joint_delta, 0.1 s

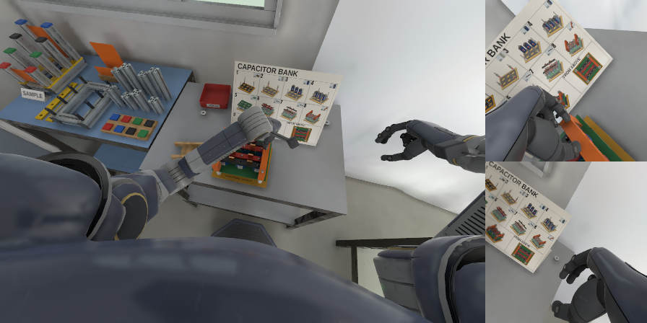R joints 78 43 -41 123 63 -101 5, 401 -320 282, 13 16 -98, 98 10 15, 35, tips 15 22 124, 24 71 126, 7 71 125, -10 41 65, -22 39 59. L joints 12 34 -58 104 11 -89 34, 457 -17 140, 0 -1 -100, -94 33 0, 21, tips 15 -19 125, 16 -67 125, 7 -44 75, -10 -40 66, -21 -39 59. Torso joints 669. Base. Head 12 63. Camera 94 11 660, 44 9 -89, 21 -98 0

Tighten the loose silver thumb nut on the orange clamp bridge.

R500500500499500500500499t500500500i500500500r500500499l500500500 L511493499508498496493501t500500500i498499499m500500500r500500499l500500500 B500500500 E499500
